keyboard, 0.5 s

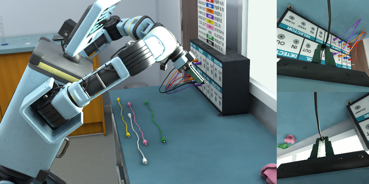R 213 464 1501, 62 77 -17, 25 0 97, 13. L 175 464 1772, 54 77 33, -51 -1 86, 13. Base. Camera 1540, -2 32 95, 100 6 0

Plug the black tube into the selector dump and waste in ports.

R> x13 L> x13 B 0 69 -0.1
